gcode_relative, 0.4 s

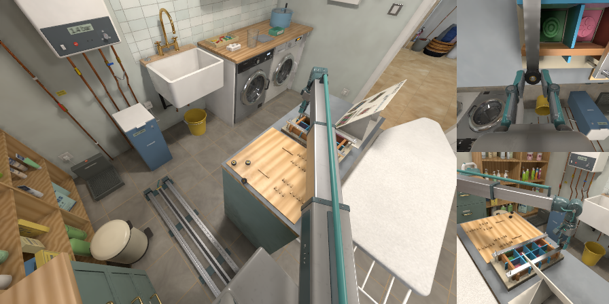R 946 535 945, 0 0 -100, -100 0 0, 29. Base. Camera 6 225 1613, 42 45 -79, 73 -68 0

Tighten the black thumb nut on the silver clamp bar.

G91 G1 X0.4 Y0.1 Z-0.2 A-0.1 B0.2 C-45.1 S0.8
